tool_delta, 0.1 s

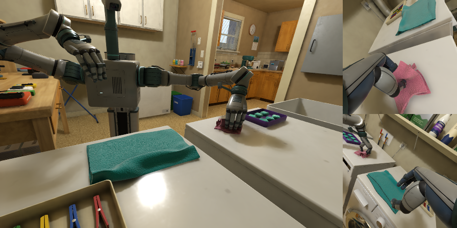R -243 80 533, 28 96 -6, 79 -27 -56, 36, tips 15 22 122, 21 73 123, 4 73 123, -13 74 120, -28 75 108. L 257 264 598, 1 100 1, 40 -1 92, 8, tips 16 -35 120, 22 -57 122, 5 -58 122, -12 -56 120, -28 -56 107. Camera 284, 2 35 94, 100 -5 0

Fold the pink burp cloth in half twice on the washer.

R500500500500500500501t500499500i500500500m500500500l500499500 L500500502500500500492t504464480i497523490m500513496r500505500l500504499
